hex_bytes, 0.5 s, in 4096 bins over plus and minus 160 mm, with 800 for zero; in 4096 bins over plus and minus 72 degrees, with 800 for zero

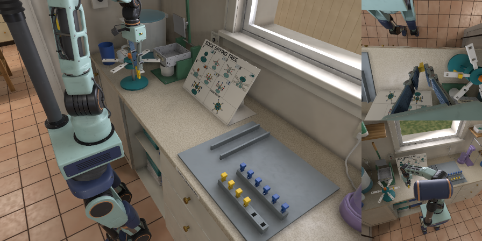R -202 531 1066, 0 100 -1, -74 1 67, 19. Base. Camera 793, 0 63 78, 100 0 0

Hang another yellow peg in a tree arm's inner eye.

6C0D3F7C97FB7FA6DAFFF800800800
